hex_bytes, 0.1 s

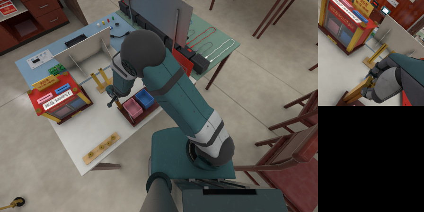R -271 746 384, -7 100 -6, -70 0 71, 19, tips 15 30 124, 21 65 125, 4 64 125. Base. Head 0 66. Camera 1717, 0 91 41, 100 0 0

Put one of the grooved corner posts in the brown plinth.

8058047DD800800800F5A800800800800800800800800800800800800800800
